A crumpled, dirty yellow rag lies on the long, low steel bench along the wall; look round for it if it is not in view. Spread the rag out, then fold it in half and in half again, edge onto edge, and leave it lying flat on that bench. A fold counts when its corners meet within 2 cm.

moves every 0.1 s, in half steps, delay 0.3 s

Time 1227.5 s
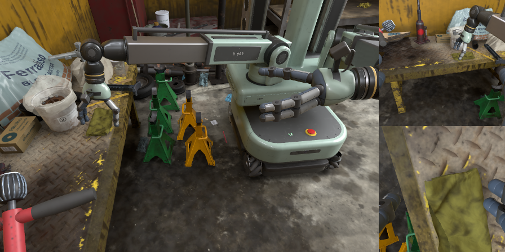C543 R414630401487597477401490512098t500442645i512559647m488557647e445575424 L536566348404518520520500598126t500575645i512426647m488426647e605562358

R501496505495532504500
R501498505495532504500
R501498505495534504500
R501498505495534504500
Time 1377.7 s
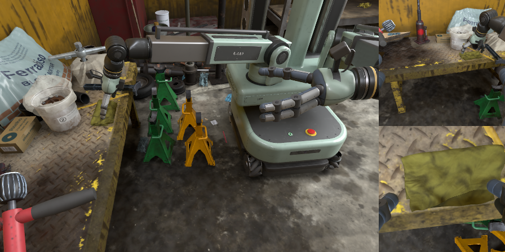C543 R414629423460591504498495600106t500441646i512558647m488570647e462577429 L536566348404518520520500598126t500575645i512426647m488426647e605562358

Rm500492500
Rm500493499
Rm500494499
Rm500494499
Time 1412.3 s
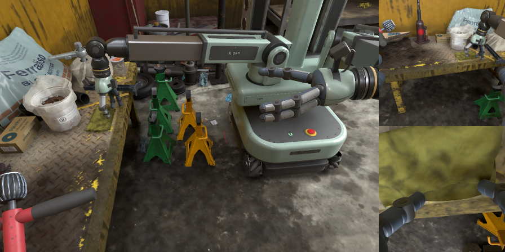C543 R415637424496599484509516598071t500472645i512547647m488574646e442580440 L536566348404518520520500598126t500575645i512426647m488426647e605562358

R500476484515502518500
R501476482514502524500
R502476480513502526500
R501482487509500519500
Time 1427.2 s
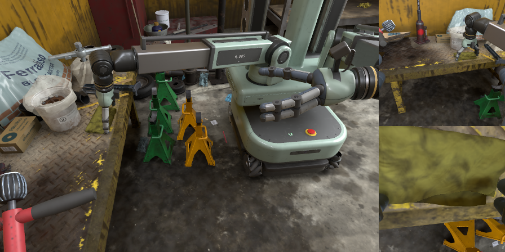C543 R415636416477596515490483598122t500429646i512569646m488569647e452581418 L536566348404518520520500598126t500575645i512426647m488426647e605562358

R496500507
R498500508t500503501
R498500508t500503501
R499500506
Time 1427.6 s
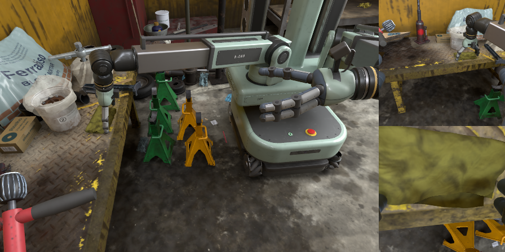C543 R415636417477596514490483598123t500428645i512569646m488569647e451581419 L536566348404518520520500598126t500575645i512426647m488426647e605562358

Rt500504501
hold
hold
Rt500503501
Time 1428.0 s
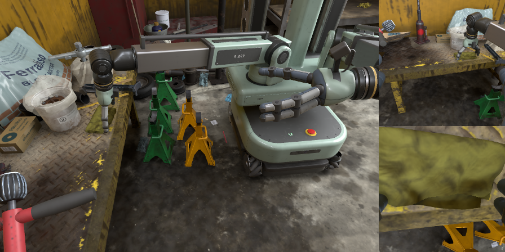C543 R414636419477596514490483598123t500429645i512569646m488569647e451581419 L536566348404518520520500598126t500575645i512426647m488426647e605562358

hold
R502496501
R502492501
R500486500t500503501
R500478500t500501501
R497470498499500502500t500499500
R495464497497500501500t500498499
R497470498t500498499
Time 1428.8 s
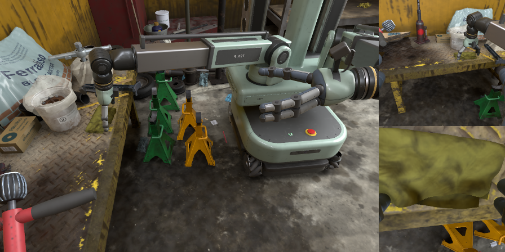C543 R414636419477596515490483598120t500432646i512569646m488569647e451581420 L536566348404518520520500598126t500575645i512426647m488426647e605562358

hold
hold
hold
hold
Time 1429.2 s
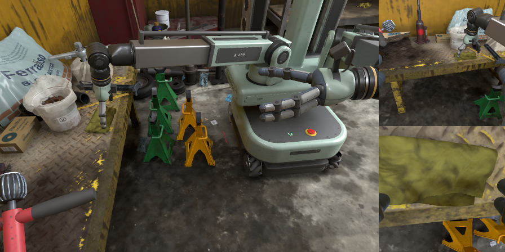C543 R413631418477596514490483598121t500431645i512569646m488569647e450577420 L536566348404518520520500598126t500575645i512426647m488426647e605562358

R501500494497504505500t500512500i500488500m500489499
R503502488496506511500
R503504483495510516500t500510500i500489500m500490499
R503506483494510518500t500503501i500497501m500498501
R503506483494510518500t500497500i500498500m500498500
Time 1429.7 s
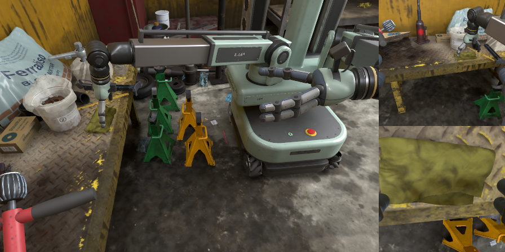C543 R413631418477596514490484598117t500433646i512567647m488566647e450576420 L536566348404518520520500598126t500575645i512426647m488426647e605562358

R503506483494510518500t500498500
R502504480494510518500t500501499
R502504480494510518500t500507500i500495500m500495500
R504504481494510518500t500517501i500488501m500488501
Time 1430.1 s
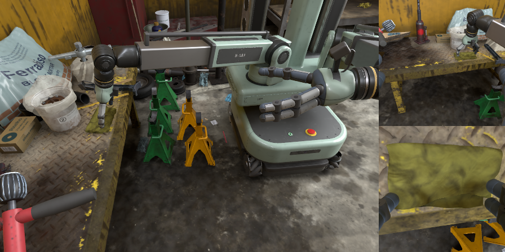C543 R413632415469594512497486599099t500441646i512557647m488558647e455579418 L536566348404518520520500598126t500575645i512426647m488426647e605562358

R503506483495510516500t500501500i500501500m500501500
R503504488496508511500
Rt500492499
hold
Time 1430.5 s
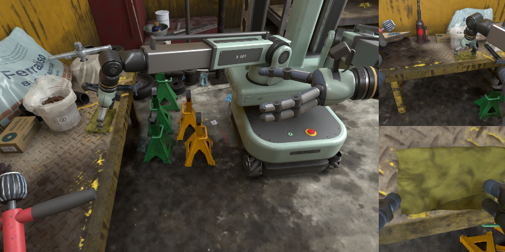C543 R413633412460591511504490599088t500447646i512552647m488552647e460581416 L536566348404518520520500598126t500575645i512426647m488426647e605562358

hold
hold
R500502500504500500500
R500508500508500498500
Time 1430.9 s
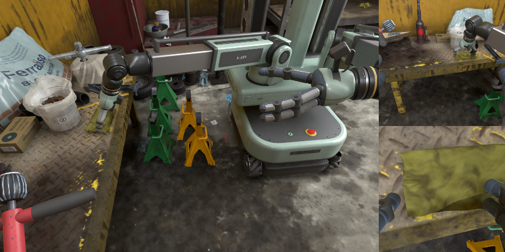C543 R414634411456589511508492599095t500443646i512555647m488556647e462583415 L536566348404518520520500598126t500575645i512426647m488426647e605562358

R501512498511500497500
R500512500513500498500
R502508501
R501504505
R502500508
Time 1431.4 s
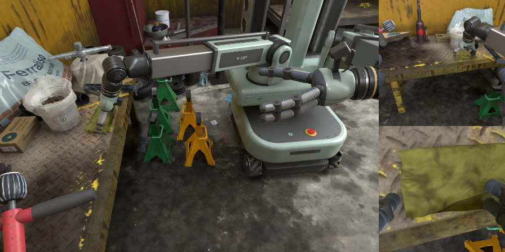C543 R413635411457589514508488599095t500443646i512556647m488556646e462584414 L536566348404518520520500598126t500575645i512426647m488426647e605562358

R502500508
R502498508
R502498508497500501500
R501500505
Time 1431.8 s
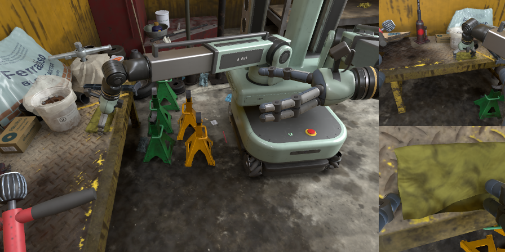C543 R414637411457589518508484598095t500443646i512556647m488556646e462586412 L536566348404518520520500598126t500575645i512426647m488426647e605562358

R501502503495500501500
R502504501495498501500
R501504503493500500500
R502506501493500500500
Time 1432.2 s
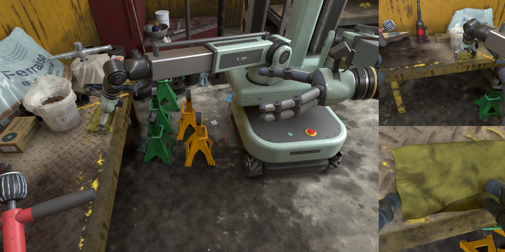C543 R414637413457589517508485599095t500443646i512556647m488556646e462586414 L536566348404518520520500598126t500575645i512426647m488426647e605562358

R502506501493500500500
R502506501
hold
hold
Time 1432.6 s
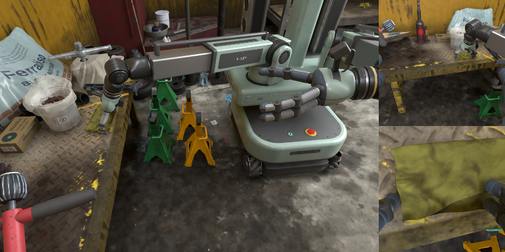C543 R414638413457589513508489599095t500443645i512556647m488556646e462586416 L536566348404518520520500598126t500575645i512426647m488426647e605562358

hold
Rm500504501
hold
Rm500504501
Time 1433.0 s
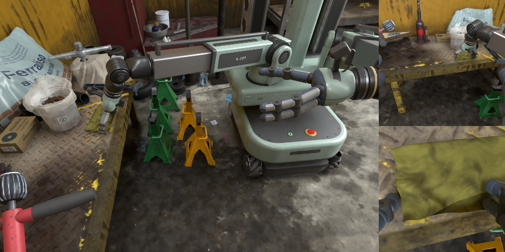C543 R414638413456589511508492599095t500443645i512556647m488556646e463587417 L536566348404518520520500598126t500575645i512426647m488426647e605562358

Rm500505501
Rm500505500
Rm500506500
Rm500506499
Rm500506499
Rm500506499
hold
Rm500502500
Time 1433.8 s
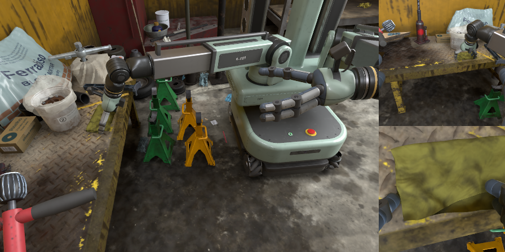C543 R414638413456589510508492599102t500443645i512556647m488568647e463587418 L536566348404518520520500598126t500575645i512426647m488426647e605562358

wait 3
R500500500507500500500
R501498498510500499500
R501496498513500498500
R501496498515500497500
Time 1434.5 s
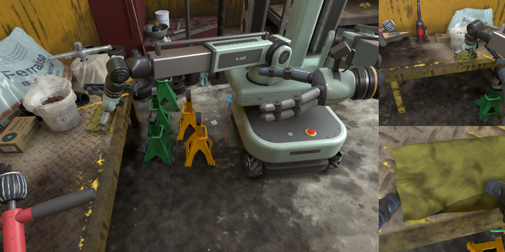C543 R414638413456589510508493599104t500443645i512556647m488572647e463587418 L536566348404518520520500598126t500575645i512426647m488426647e605562358

hold
hold
hold
hold
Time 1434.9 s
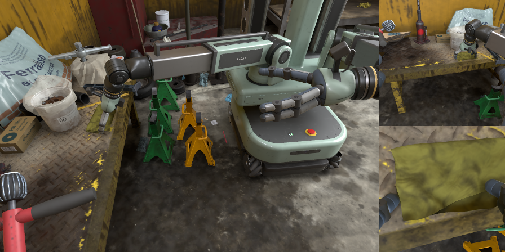C543 R414637413457589515508488599105t500442645i512556647m488572647e462586415 L536566348404518520520500598126t500575645i512426647m488426647e605562358

Rm500497500
hold
Rm500497500
Rm500496500
Rm500495500
Rm500495500
Rm500495500
Rm500494500
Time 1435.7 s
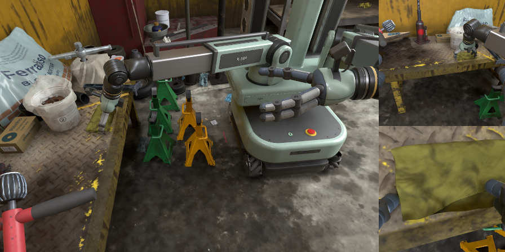C543 R414637413457589517508485599102t500442645i512556647m488566647e462586414 L536566348404518520520500598126t500575645i512426647m488426647e605562358

Rm500494499
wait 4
R502504501500500500500
R502506501496500500500
R501508503493500500500
R501508503490500501500
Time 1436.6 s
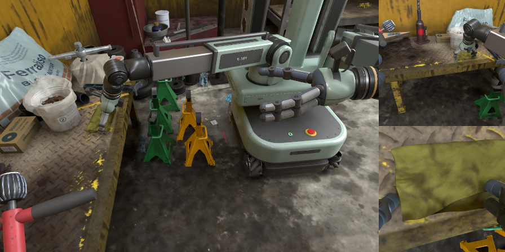C543 R414637413457589517508485599097t500442645i512556647m488557646e462586414 L536566348404518520520500598126t500575645i512426647m488426647e605562358

R501508503490498501500
R501508503492500502500
R502506501495500501500
hold
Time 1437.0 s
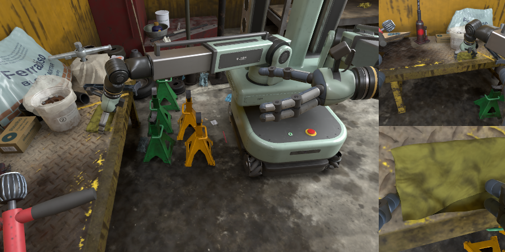C543 R414638413456589513508490599097t500443645i512556647m488557646e463586416 L536566348404518520520500598126t500575645i512426647m488426647e605562358

hold
hold
Rm500506500
Rm500505501
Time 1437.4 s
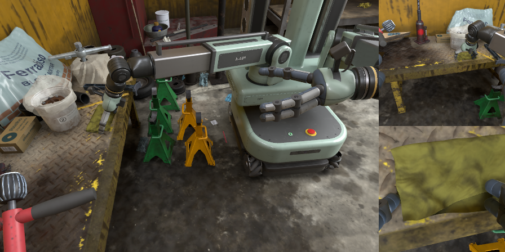C543 R414639413455589508508495600096t500443645i512556647m488557646e464587419 L536566348404518520520500598126t500575645i512426647m488426647e605562358

Rm500505501
Rm500505500
Rm500506500
Rm500506500
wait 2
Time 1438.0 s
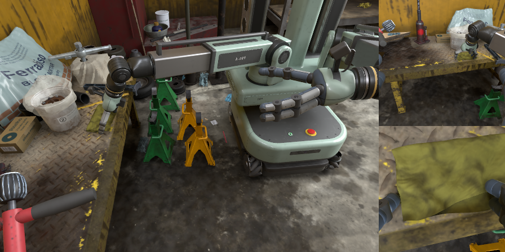C543 R414639413455589508508495600099t500443645i512556647m488563647e464587419 L536566348404518520520500598126t500575645i512426647m488426647e605562358

hold
R500498500
R500492500
R501484498
R501478498
R503472499
R504468505
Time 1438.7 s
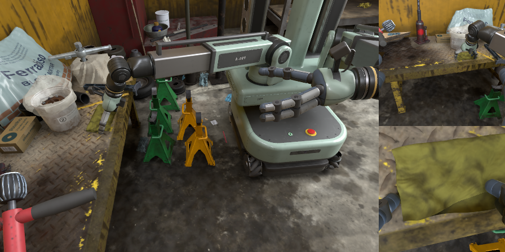C543 R414639413456589508508495600103t500443645i512556647m488569647e463587419 L536566348404518520520500598126t500575645i512426647m488426647e605562358

R505466507
R507466509
R504476505
hold
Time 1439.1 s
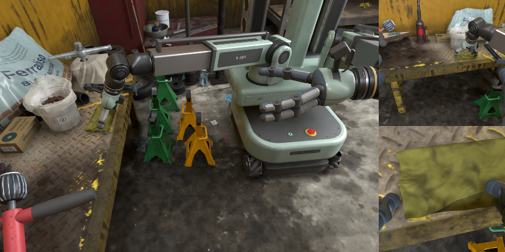C543 R414635413456589509508494600103t500443645i512556647m488569647e464584419 L536566348404518520520500598126t500575645i512426647m488426647e605562358

hold
hold
hold
R497498510494496499500
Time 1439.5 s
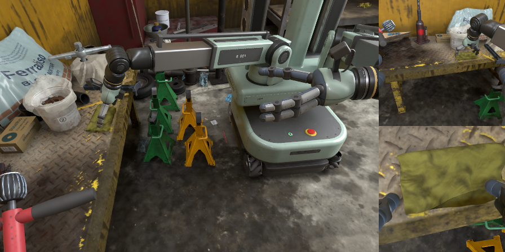C543 R415631414456589509508494599103t500443645i512556647m488569647e464581419 L536566348404518520520500598126t500575645i512426647m488426647e605562358

R490500517485492498500
R485502526479490497500
R485502526478490499500
R489508519484492500500
R497514510
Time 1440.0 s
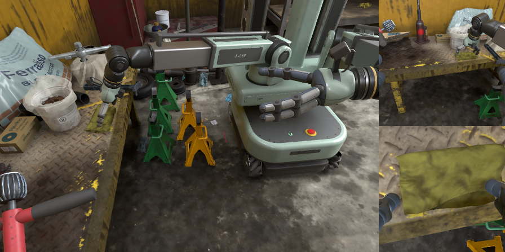C543 R414631415456590505506497600103t500443645i512556647m488569647e463580422 L536566348404518520520500598126t500575645i512426647m488426647e605562358

R500518504496498500500
R502514501
R500512500
R501508498
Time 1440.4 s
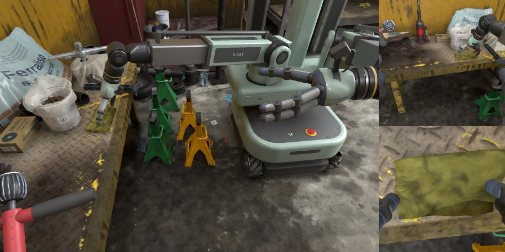C543 R412633418457590494502507600103t500443645i512556647m488569647e462582430 L536566348404518520520500598126t500575645i512426647m488426647e605562358

R501508498
hold
R501500498
R500498496
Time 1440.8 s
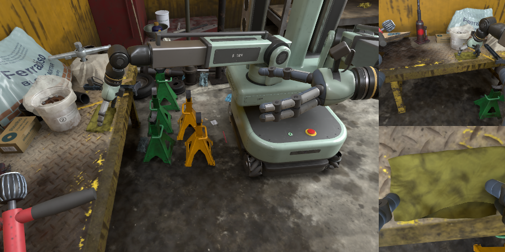C543 R412635418457590493501508600103t500443645i512556647m488569647e461584431 L536566348404518520520500598126t500575645i512426647m488426647e605562358

R501496491
R500494488
R498494487
R496496486
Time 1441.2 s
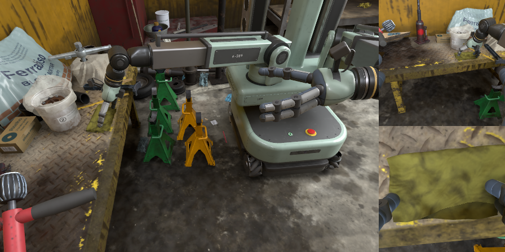C543 R412636418457590493501508600103t500443645i512556647m488569647e461585431 L536566348404518520520500598126t500575645i512426647m488426647e605562358

R496496486
R497498485
R497496485
R497496485
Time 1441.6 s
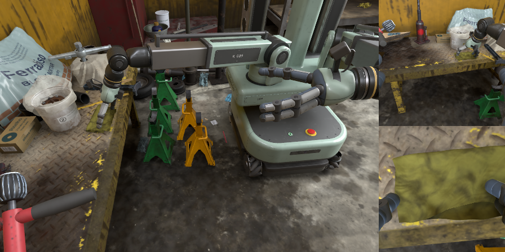C543 R411636416457590493501508600103t500443645i512556647m488569647e461584429 L536566348404518520520500598126t500575645i512426647m488426647e605562358

R497496485
R497498485
R499498486
R499496486
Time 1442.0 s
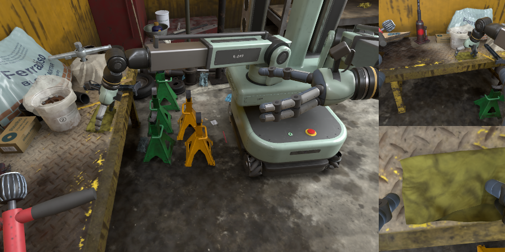C543 R411636413457590493501508600103t500443645i512556647m488569647e460584427 L536566348404518520520500598126t500575645i512426647m488426647e605562358

R498492487
R499486490
R500480496
R502474501
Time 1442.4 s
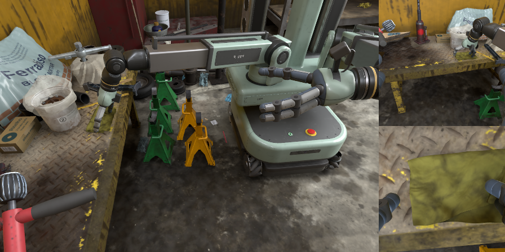C543 R410636411457590493501508600103t500443645i512556647m488569647e460584425 L536566348404518520520500598126t500575645i512426647m488426647e605562358

R504472514
R506474525
R508476535
R508476537
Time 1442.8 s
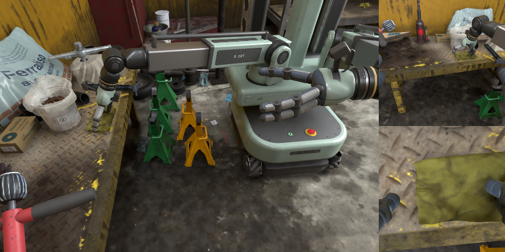C543 R410633410457590493501508600103t500443645i512556647m488569647e459582424 L536566348404518520520500598126t500575645i512426647m488426647e605562358

R509476540
R508478537
R507484527
hold
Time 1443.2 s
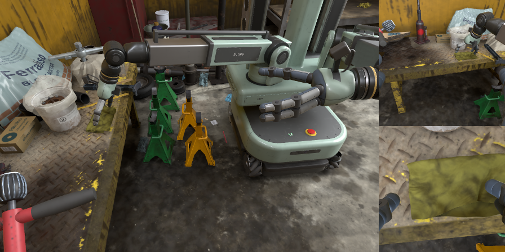C543 R411630415457590493501508600103t500443645i512556647m488569647e460579428 L536566348404518520520500598126t500575645i512426647m488426647e605562358

hold
hold
hold
R502508501
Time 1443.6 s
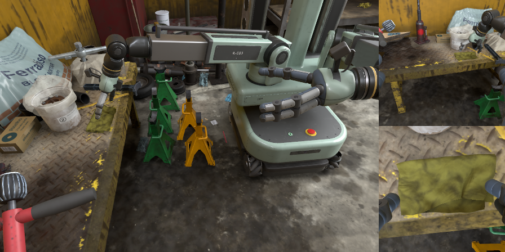C543 R412627420457590493501508600103t500443645i512556647m488569647e462577432 L536566348404518520520500598126t500575645i512426647m488426647e605562358

R502518504
R502528504
R502530504
R503528502
R502524501
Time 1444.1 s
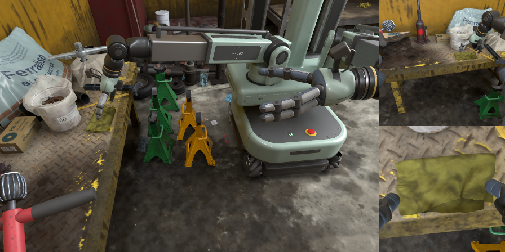C543 R412629420457590493501508600103t500443645i512556647m488569647e462578432 L536566348404518520520500598126t500575645i512426647m488426647e605562358

R500520500
R500518500
R502514501
R502510501
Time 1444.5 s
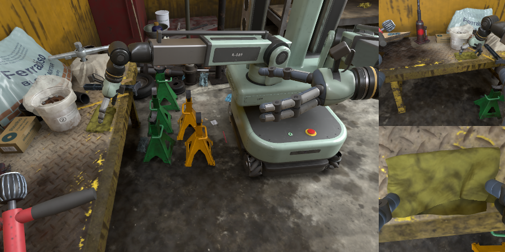C543 R412634420457590493501508600103t500443645i512556647m488569647e462583433 L536566348404518520520500598126t500575645i512426647m488426647e605562358

hold
hold
R502500497
R501500494m500499499
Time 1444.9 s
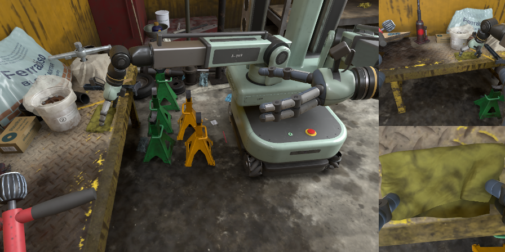C543 R412637420457590493501508600103t500443645i512556647m488569647e462585433 L536566348404518520520500598126t500575645i512426647m488426647e605562358

R500498493
R501498491m500497499
R501498491m500497500
Rm500497502
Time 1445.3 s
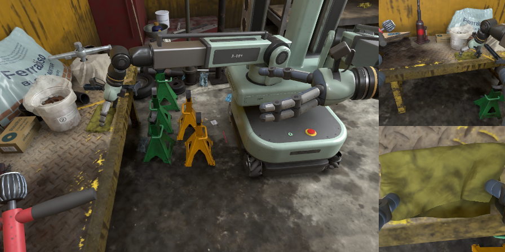C543 R412637420457590494501508600103t500443645i512556647m488570646e462585432 L536566348404518520520500598126t500575645i512426647m488426647e605562358

R500498496500500500500
Rm500495504
hold
Rm500495503
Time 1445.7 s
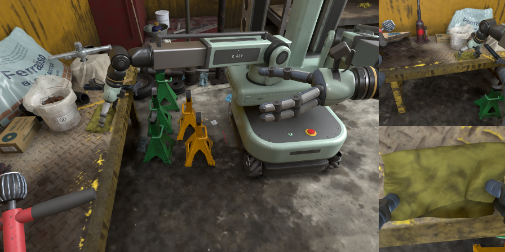C543 R412637419457590494501508600102t500443645i512556647m488569646e462585431 L536566348404518520520500598126t500575645i512426647m488426647e605562358

Rm500496502
Rm500496501
Rm500499499
Rm500504497
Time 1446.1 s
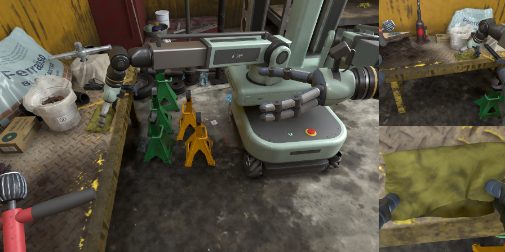C543 R412637419457590494502507600102t500443645i512556647m488569648e462585431 L536566348404518520520500598126t500575645i512426647m488426647e605562358

R500498500m500507495
R500494500m500506495
R500490500m500502498
R502488501m500497502
R502486501m500496503
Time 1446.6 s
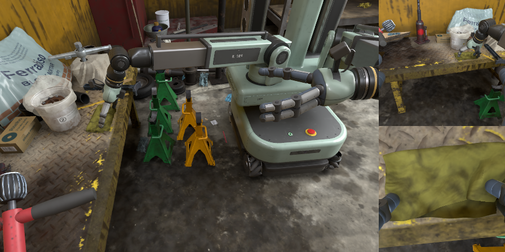C543 R412637419457590494501507600104t500443645i512556647m488573645e462585431 L536566348404518520520500598126t500575645i512426647m488426647e605562358

R502482501m500496503
R499482497
R499486495m500498501
R497494494
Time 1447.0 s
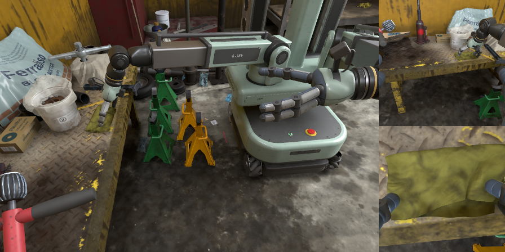C543 R412636419457590494501508600104t500443645i512556647m488571645e462584431 L536566348404518520520500598126t500575645i512426647m488426647e605562358

R498502496
R499508497
R501510498
R503508499
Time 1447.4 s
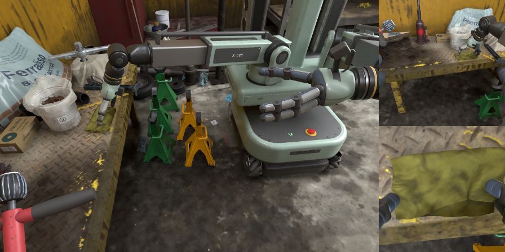C543 R412634418457590494501508600103t500443645i512556647m488569647e461583431 L536566348404518520520500598126t500575645i512426647m488426647e605562358

R502504501
R500502500
R499498497
R500496493
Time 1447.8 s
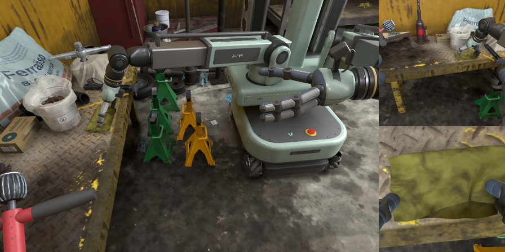C543 R412636418457590494501508600103t500443645i512556647m488569647e461584430 L536566348404518520520500598126t500575645i512426647m488426647e605562358

R499494490
R498494487
R498494487
R499492490
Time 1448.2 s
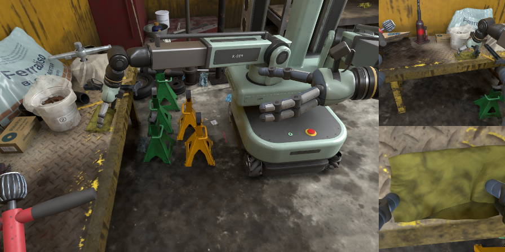C543 R412636417457590494501508600103t500443645i512556647m488569647e461585430 L536566348404518520520500598126t500575645i512426647m488426647e605562358

R500488496
R501480498
R502472501
R502470501
